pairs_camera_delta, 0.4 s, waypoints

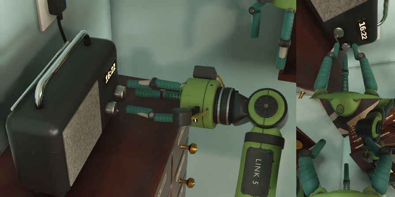R 224 -81 822, 0 80 60, -28 58 -77, 102. L -21 -5 876, -94 -11 32, -13 -75 -65, 39. Camera 1696, 0 -80 -60

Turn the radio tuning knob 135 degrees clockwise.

R: position x=+0 y=+0 z=+0 | L: position x=-18 y=-2 z=+6 rotation rx=-0.6 ry=+0.1 rz=+0.1
